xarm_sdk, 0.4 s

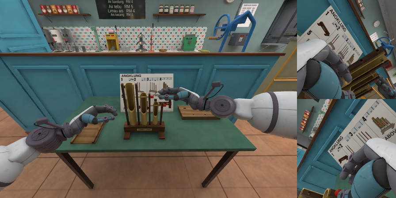R 695 -71 262, -1 100 -7, 98 0 -18, 23, tips 21 36 154, 34 79 155, 9 80 155. L 618 176 203, 1 -100 -1, -100 -1 0, 20, tips 21 -38 153, 30 -78 154, 5 -78 155. Base. Head 0 33. Camera 263 0 523, 84 0 -55, 0 -100 0
right.set_servo_cartesian([695.1, -71.0, 262.4, -110.9, -79.1, 20.9])
right.set_gripper_position(162)
right.move_thumb(21.3, 36.4, 153.6)
right.move_index(33.9, 79.3, 155.1)
right.move_middle(8.8, 79.5, 154.8)
left.set_servo_cartesian([618.0, 176.0, 202.5, -153.7, -89.7, -115.6])
left.set_gripper_position(142)
left.move_thumb(21.1, -37.7, 153.0)
left.move_index(29.9, -78.1, 154.2)
left.move_middle(5.4, -78.0, 154.7)
base.move(0.0, 0.0, 0.0)
head.move(0.1, 33.1)

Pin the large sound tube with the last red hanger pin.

right.set_servo_cartesian([706.0, -129.8, 275.9, -145.3, -73.9, 55.3])
right.set_gripper_position(169)
right.move_thumb(21.4, 36.3, 153.7)
right.move_index(33.9, 80.1, 155.2)
right.move_middle(8.8, 80.2, 154.8)
left.set_servo_cartesian([618.0, 175.8, 202.7, -152.6, -89.7, -116.7])
left.move_thumb(21.0, -37.8, 153.0)
left.move_index(29.9, -78.5, 154.2)
